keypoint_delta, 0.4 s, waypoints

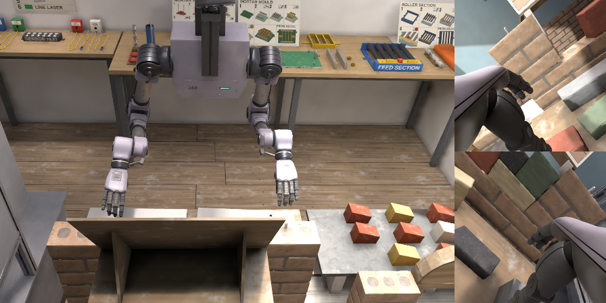R -364 1142 1073, -13 96 -25, 10 -24 -96, 91, tips 15 -6 124, 25 98 126, 5 101 125, -16 101 122, -39 98 105. L 239 1105 1104, 1 94 -34, -3 34 94, 85, tips 15 3 125, 25 -97 126, 5 -97 126, -15 -97 122, -38 -94 107. Base. Camera 1297, 2 63 78, 100 -3 0

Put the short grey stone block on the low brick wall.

R441548466444475520455512535t500508501i500495501m500496500r500497500l501497501 L500500500501498495501501504t500500500m500500500r500500500l500498500 B500500500
